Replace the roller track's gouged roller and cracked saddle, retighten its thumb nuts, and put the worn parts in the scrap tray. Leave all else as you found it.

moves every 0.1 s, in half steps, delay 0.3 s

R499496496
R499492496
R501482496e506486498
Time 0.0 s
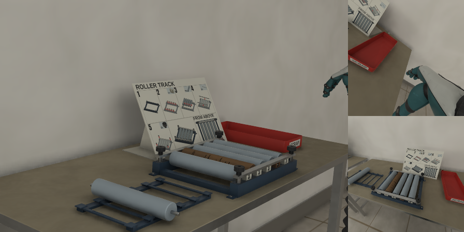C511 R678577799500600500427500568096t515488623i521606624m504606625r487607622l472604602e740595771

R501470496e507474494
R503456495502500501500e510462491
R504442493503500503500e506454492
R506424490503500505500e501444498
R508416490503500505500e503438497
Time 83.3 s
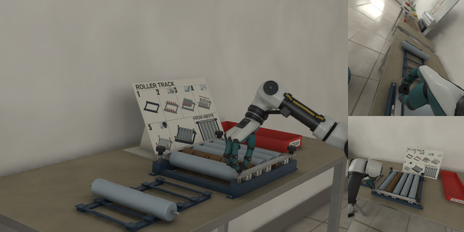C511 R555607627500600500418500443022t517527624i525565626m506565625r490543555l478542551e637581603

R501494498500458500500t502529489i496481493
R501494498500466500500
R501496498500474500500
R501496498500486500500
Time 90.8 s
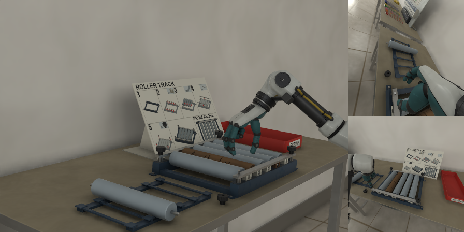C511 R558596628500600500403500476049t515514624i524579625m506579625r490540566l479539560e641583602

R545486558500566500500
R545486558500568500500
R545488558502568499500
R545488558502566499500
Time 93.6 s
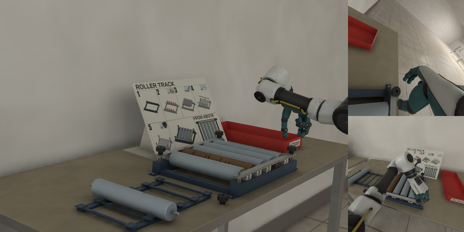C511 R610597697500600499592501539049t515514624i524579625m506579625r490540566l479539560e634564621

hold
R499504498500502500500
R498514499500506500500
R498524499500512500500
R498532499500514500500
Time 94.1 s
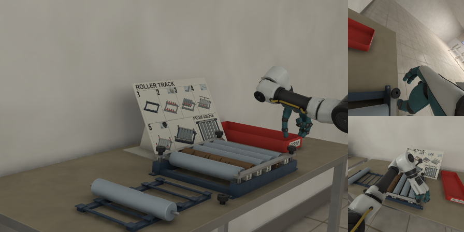C511 R611597697500600500593500538049t515514624i524579625m506579625r490540566l479539560e633563622

R497536497500510500500
R497536497
R499530496
R501522498
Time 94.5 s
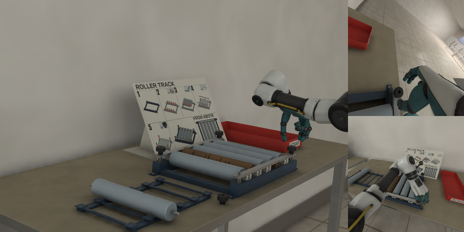C511 R610602698500600500595500532049t515514624i524579625m506579625r490540566l479539560e630562621

hold
hold
R501496496
hold
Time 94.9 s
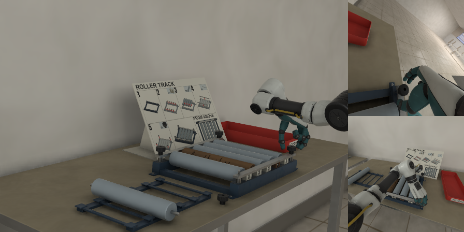C511 R610609698500600500595500530049t515514624i524579625m506579625r490540566l479539560e628561621

hold
hold
hold
R503494495
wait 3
Rt500505500i500495500m500496500
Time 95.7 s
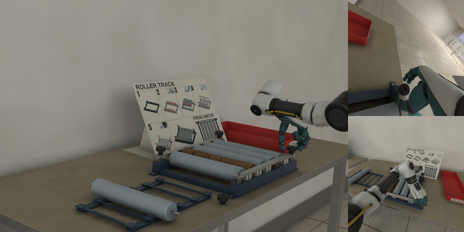C511 R610609697500600500595500530049t515514624i524579625m506579625r490540566l479539560e628562620

hold
Rt500505500i500495500m500496500
Rt500504500i500495500m500496500
Rt500503500i500495500m500496500
Rt500503500i500495500m500496500
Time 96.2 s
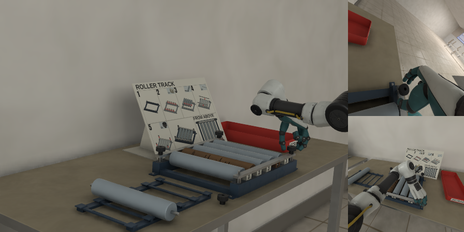C511 R610609697500600500595500530043t515518624i524575625m506576625r490540566l479539560e629562620

Rt500503500i500494500m500496500
Rt500504500i500495500m500496500
Rt500504500i500499499m500496500
Rt500504500i499500499m500496500
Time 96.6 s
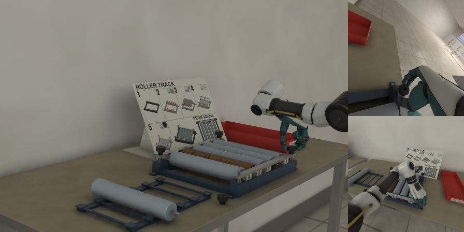C511 R610609697500600500595500530033t515522624i524569625m506572625r490540566l479539560e628562620

Rt500499500m500496500
Rt501513497i499491498m500494498r500500499l500500499
Rt503528491i498484496m499488495r500500497l500500497
Rt503531489i498483495m499486494
Rt502527490i498485496m500488495r500500497l501500497
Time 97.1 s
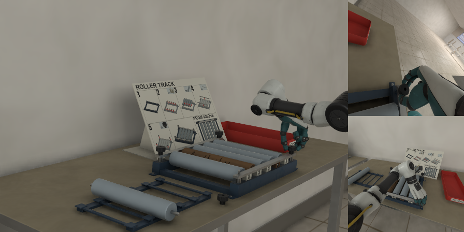C511 R610609697500600500595500530027t515525624i524568625m506567625r490540566l479539560e629562620

Rt502528490i498483495m500487495r500500497l501501498
R501496498500496500500l501501498
R503496497500488500500r500500497l500500498
R503496497500478500500
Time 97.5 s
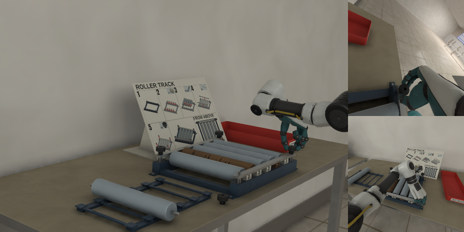C511 R610609697500600500595500530023t515528624i524566625m506566625r490540562l479539556e628562620

R503496497500468500500i497484495r500501497l500500498
R503496497500460500500
R503496495500456500500t503530488i497483494m500486494l500501498
R503496495500456500500t504532487i497482494m500485494r499501498
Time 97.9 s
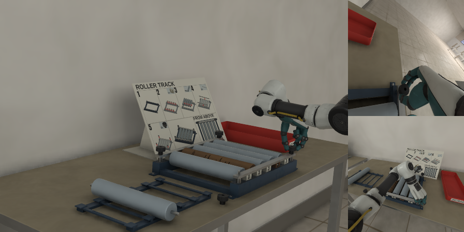C511 R610609697500600500592500539023t515527624i525565625m506566625r490540559l479540554e631564620

R503496495500456500500t504536484i496480492m500483492
R501496498501456502500t505538482i496479492m499482492r500501499l500501499
R501496498500456500500r500502499
R501496498500456500500
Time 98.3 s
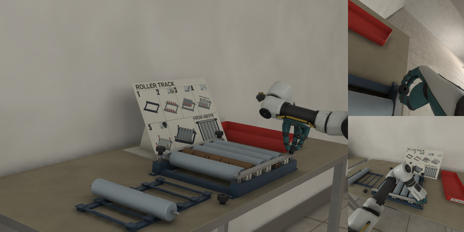C511 R610609697500600500578500563022t515528624i525565625m506566625r490541557l479541552e640570618

R503496497500456500500i495478492
R503496497501456502500
R503496497500456500500
R501496498500456500500
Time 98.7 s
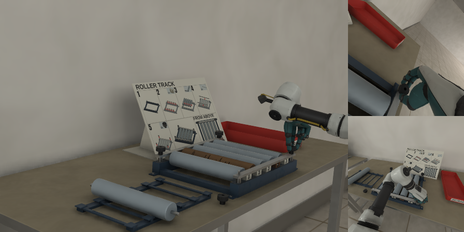C511 R610609697501600500556500583022t515528624i525565625m505565625r490543556l478542551e650573618

R502496499500456500500
R502496499498456501500
R502496499498456501500
R501496498500456500500t502537483i497477491
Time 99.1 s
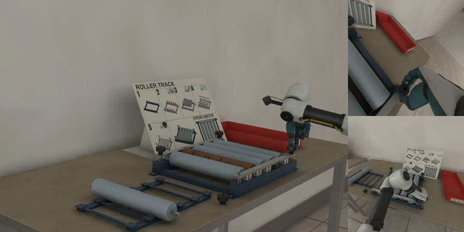C511 R610609697500600500530499595022t516528624i523566626m504565625r490543556l478542551e661573619

R501496498501458502500
R501496498500458500500
R502496499498456501500
R502496499500456500500
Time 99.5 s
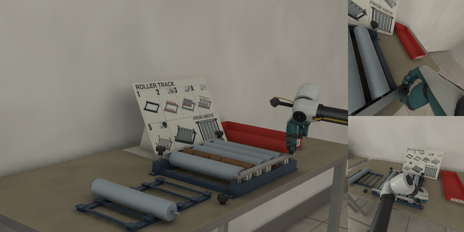C511 R610609697501600500501500600022t516528624i523566626m504565625r490543556l478542551e672569622

R502496499500456500500
R501496498500456500500
R501496498498456501500
R501496498498456501500
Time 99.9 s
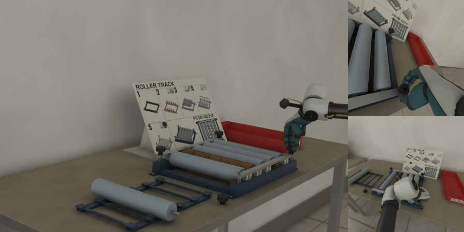C511 R610609697500600500473500596022t515528624i524566626m504565625r490543556l478542551e682561625

R502496499498458501500
R502496499500458500500
R501496498500458500500t502537483
R501496498500456500500
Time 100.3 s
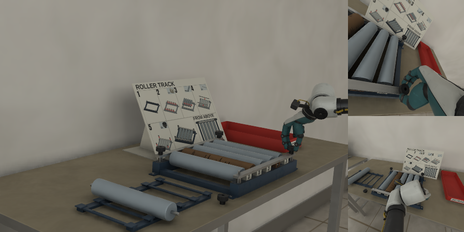C511 R610609697500600500447500585022t515528624i524566626m504565625r490543556l478542551e689551629

R502496499498456501500t502534485i497479492m502483492
R502496499500456500500t503535485i497478492
R502496499500458500500t504537483i497477491m501481491
R501496498500456500500t504533486i497480493m499483493
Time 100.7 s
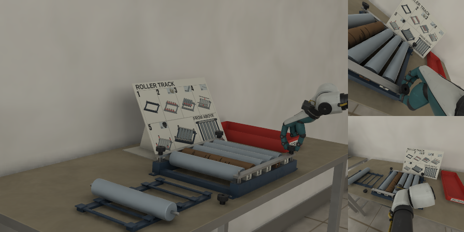C511 R610609697500600500425500566022t513528624i524565625m504566625r490543556l478542551e691544632

R501496498500456500500t506537483i496479491m499481491
R501496498500456500500t507537483
R502496499499458498500
R502496499499456498500t508537483
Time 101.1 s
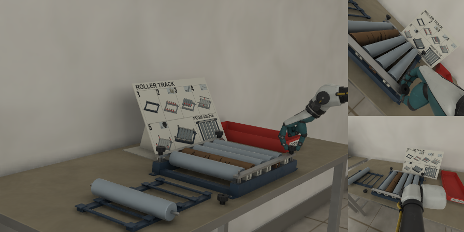C511 R610609697500600500409500542021t511528623i526564625m506566625r490543556l478542551e689541634

R501496498500456500500
R501496498500456500500
R501496498500456500500t509537483i494479492
R501496498499456498500
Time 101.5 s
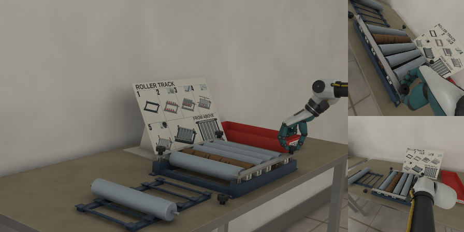C511 R610609697500600500401500515021t511529623i526564625m507566625r490543556l478542551e684545634

R501496498499456498500
R499496496499460498500
R501496496500468500500
R501496496500478500500
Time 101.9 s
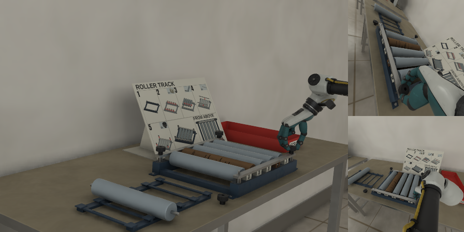C511 R610609697500600500401500486022t513528624i525565625m507566625r490543556l478542551e674549634

hold
Rt506534485i496479492m499483493
Rt506530488i496481493m499485494
Rt506527490i496483494m499487495
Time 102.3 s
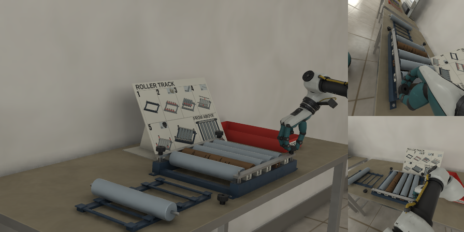C511 R610609698500600500406499467022t515528624i525565625m507566625r490543556l478542551e662550635

Rt504521493i497487496m499490496
Rt501507498i499495499m500497499
Rt499499500i501501500m501501500
Rt500497500i500503500m501503500
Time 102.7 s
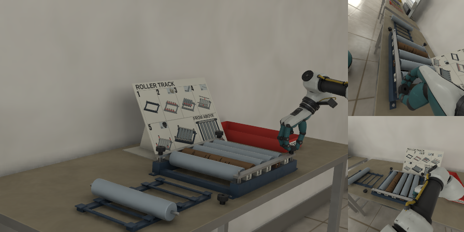C511 R610609698500600500406500467022t515528624i524565625m506566625r490543556l478542551e661550635

Rt500496500i500505500m501505500
Rt500488500i500513499m500514500r500498504l500498504
Rt500490500i499511499m499513500r500499504l500499503
Rt500494500i499506500m499506500r500498507l501498506
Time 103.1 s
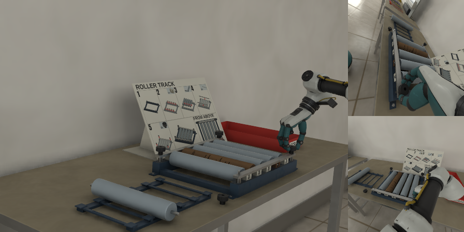C511 R610609698500600500406500467028t515525624i525568626m507568625r490543556l478542551e661550635

Rm499499500r500500504
Rr500500503l500500503
R501496496502502499500r500500502l500500502
R501496496502516499500r500500502l500500502
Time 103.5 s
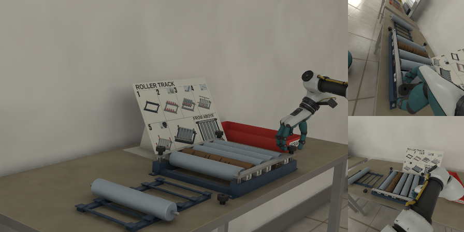C511 R610609698500600500406500467049t515515624i524579625m506580625r490541562l479539556e661550635

R503496495500534500500
R503496497500552500500r500500501
R503496495500564500500r500499501
R501494496500570500500
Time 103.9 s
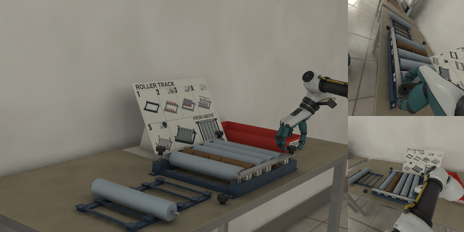C511 R610609698500600500404501473047t515515624i524578626m506578625r490541565l479539559e663550635

R500494494501570502500
R499496496501568502500
R498498494501566502500
R497496497501564502500
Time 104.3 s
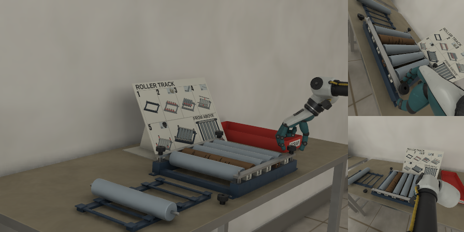C511 R610609698501600500401501514047t515515624i524578626m506578625r490540566l479539559e680547634

R497496495501564502500
R497496497500568500500
R499498496500572500500
R499496498500578500500
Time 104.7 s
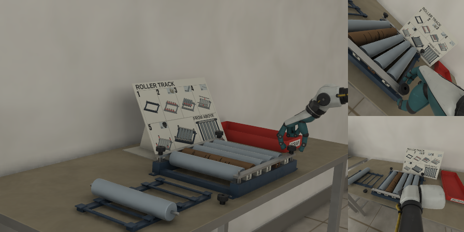C511 R610609697500600500416500554047t515515624i524578626m506578625r490540566l479539559e689541633

R499496498502582499500
R499496498502588499500
R499498498500588500500
R499498498500588500500
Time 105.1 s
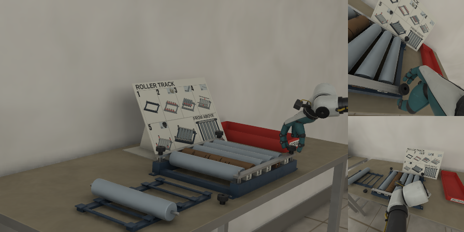C511 R610609697500600500450500586047t515515624i524578626m506578625r490540566l479539559e689549630

R499498498499588498500
R497498497499588498500
R497498497499588498500
R499498496499588498500
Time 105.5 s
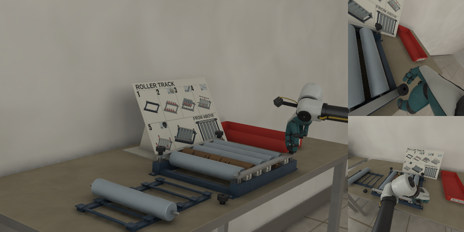C511 R610609698499600500505500600047t515515624i524578626m506578625r490540566l479539559e676566623

R499498496499588498500
R501498496499588498500
R501498496498588499500
R501496496499574498500
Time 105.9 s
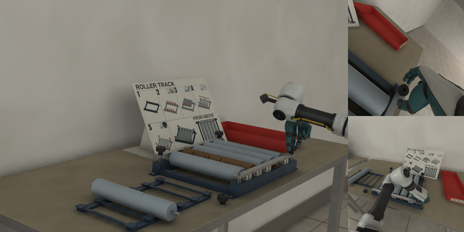C511 R610609698499600500559500581047t515515624i524578626m506578625r490540566l479539559e654573618

R499496496500556500500
R500496494500534500500
hold
hold
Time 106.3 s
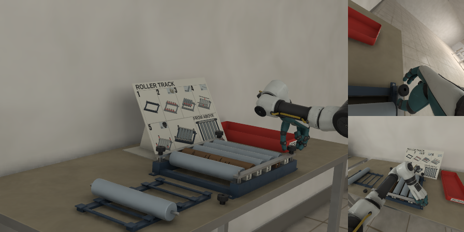C511 R610609697500600500592500540047t515515624i524578626m506578625r490540566l479539559e634566619

hold
hold
Rt500505500i500495500m500496500
hold
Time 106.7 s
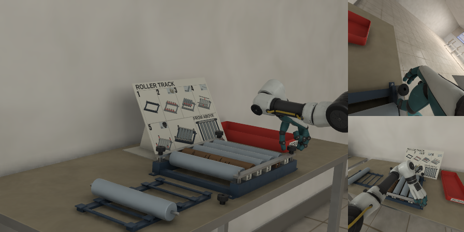C511 R610609697500600500595500530047t515515624i524578626m506578625r490540566l479539559e629562620

Ri500494500m500496500
Rt500504500i500494500m500496500
Ri500494500m500496500
Rt500503501i500494500m500496501
Rt500503500i500494500m500496500
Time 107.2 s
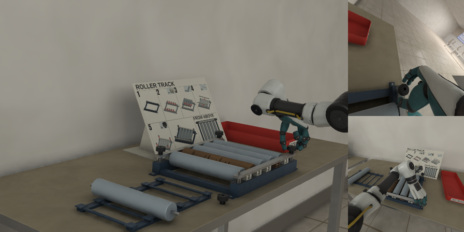C511 R610609697500600500595500530039t515520624i524573626m506574625r490540566l479539559e629562620

Rt500504500i500499500m500495500
Rt500505500m500495500
Rt499500500m500495500
Rt500504499i499496499m500499499
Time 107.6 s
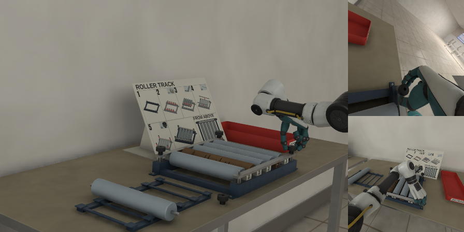C511 R610609697500600500595500530030t515523625i524567626m506569625r490540566l479539559e629562620

Rt501519494i498488496m500492496r500500498l500500499
Rt503531489i497483495m500486494r500500497l501500497
hold
Ri498484495r500500497l501501497
Rt503529489i498483494m499486494r500500497
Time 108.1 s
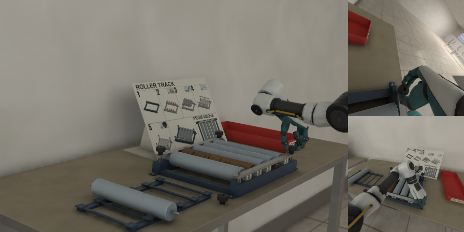C511 R610609697500600500595500530024t515526624i524566625m506565625r490540565l479539559e629562620

R501496498500494500500t503530488l500500498
R501496498500486500500t503531488i497483494r500500497l500500498
R501496498500474500500i497482494m500486494l500500498
R503496497500464500500t503532487m500485493r500501497l500501498
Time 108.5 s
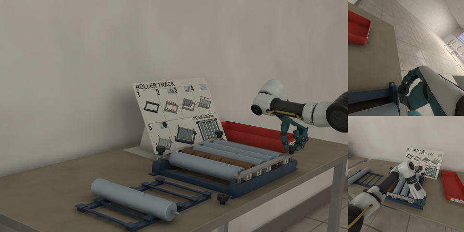C511 R610609697500600500595500530022t515527624i525565625m506565625r490540561l479540555e629562620

R503496497500458500500t504533486l500501498
R501496498500456500500t504534486i496481493
R501496498500456500500t504536485i496480493m500484493r500501499l500501499
R501496498500456500500t504538483i496479492m500483492l500501499
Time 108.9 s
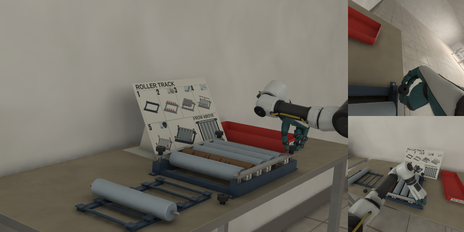C511 R610609697500600500588500547022t515527624i525565625m505564625r490541558l479541553e634566619

R501496498501456502500t504538482i497478492m500482492r499501499
R501496498501456502500r499501499
R501496498500456500500
R501496498500456500500
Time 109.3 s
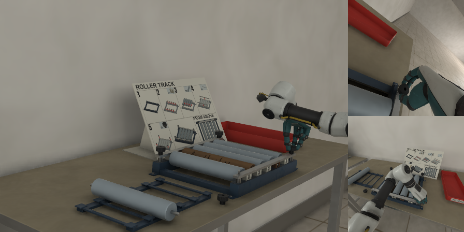C511 R610609697500600500571500570022t515528624i523565625m505564625r490542557l478542551e643571618

R501496498500456500500
R501496498500456500500
R501496498500456500500
R499496498500458500500
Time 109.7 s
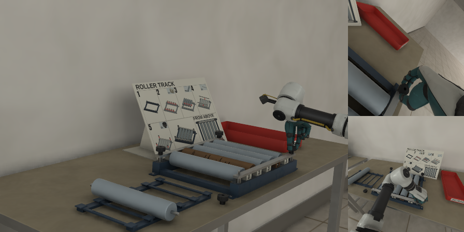C511 R610609697500600500548500588022t516528624i524565625m505564625r490542556l478542551e654573618

R499496498501458502500
R501496498501458502500
R501496498500456500500
R501496498500456500500
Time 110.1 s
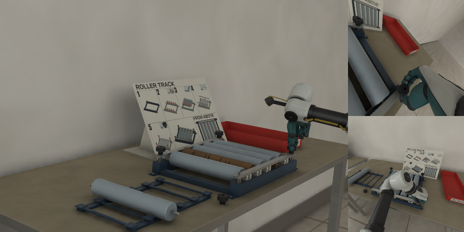C511 R610609697501600500521500598022t516528624i524565626m505564625r490542556l478542551e665572620

R499496498500456500500
R499496498498456501500
R499496498498456501500
R499496498500458500500
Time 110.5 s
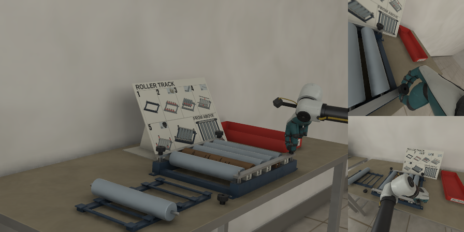C511 R610609697500600500493500600022t516528624i524566626m505564625r490542556l478542551e676567623

R499496498500458500500
R499496498500456500500
R499496498500456500500t503537483r500501500
R499496498500456500500
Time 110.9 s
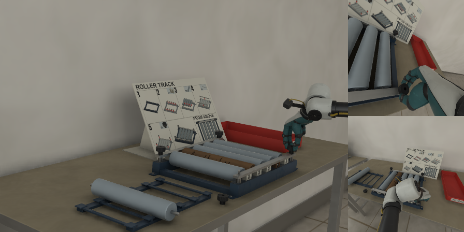C511 R610609697500600500464500593022t516528624i524566626m505564625r490542556l478542551e685558626

R499496498500456500500
R501496496498458501500
R501496496500458500500
R499496496500456500500
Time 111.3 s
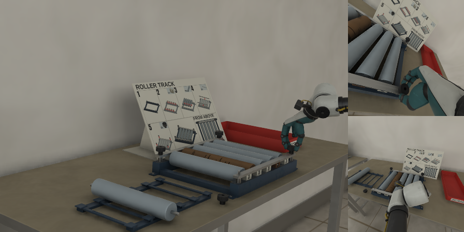C511 R610609697501600500439500579022t515528624i524566626m505564625r490543556l478542551e690549630

R499496496500456500500
R501496496498456501500
R501496496500456500500
R501496496500456500500
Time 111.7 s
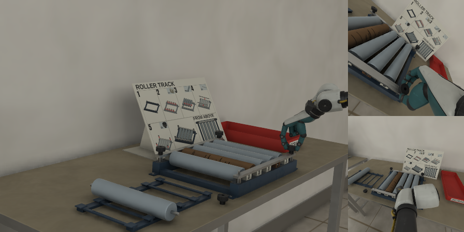C511 R610609697500600500419500559022t515528624i524565626m505564625r490543556l478542551e691542633

R501496496500456500500
R501496496500456500500
R501496496499456498500
R501496496499456498500
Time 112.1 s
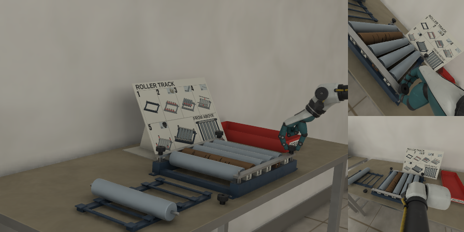C511 R610609697500600500406500534022t515528624i524566626m505565625r490543556l478542551e688541634

R501496496500456500500
R501496496500456500500
R501496496502456499500
R501496496502456499500
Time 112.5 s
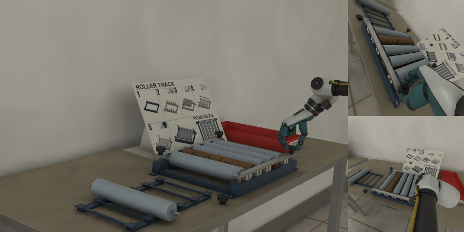C511 R610609698500600500400500505021t515528624i524565626m505565625r490543556l478542551e681546634

R501496496500462500500
R501496496499470498500
R500496494499484498500
hold
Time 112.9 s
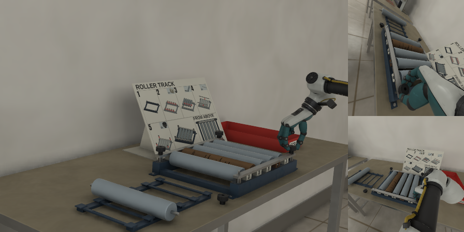C511 R610609698499600500403499477021t515528624i524565626m505565625r490543556l478542551e670550635

hold
Rt502532487i497481493m500484493
Rt501514496i499492498m500493497
Rt500499500i500501500m500501500
R501496496t500498500i500503500m500503500
